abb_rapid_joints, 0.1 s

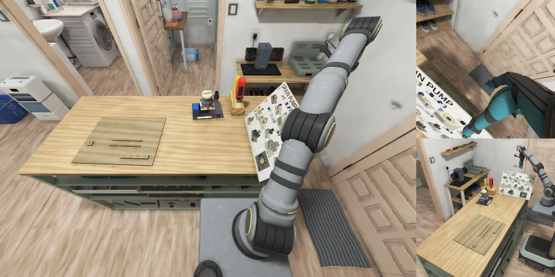R joints 14 36 -36 43 10 96 49, 474 -262 325, 0 37 -93, 1 -93 -37, 81, tips 12 -10 103, 18 88 105, 3 89 106. Torso joints 591. Base. Head 0 53. Camera 14 158 675, 60 0 -80, 0 -100 0
MoveAbsJ [13.8,36.2,-36.4,43.1,9.7,95.5,48.7], vmax, fine, tool0;
g_MoveTo 80.6;
Set_thumb [12.4,-10.4,103.3];
Set_index [18.1,87.8,104.7];
Set_middle [3.3,89.3,105.5];
Set_torso [590.8];
Set_base [0.0,0.0,0.0];
Set_head [-0.1,52.9];

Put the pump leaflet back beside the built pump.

MoveAbsJ [12.2,34.8,-36.7,46.5,9.0,93.7,49.1], vmax, fine, tool0;
Set_thumb [12.7,-9.6,103.2];
Set_index [18.1,88.1,104.6];
Set_middle [3.9,89.6,105.4];
Set_head [0.1,52.9];
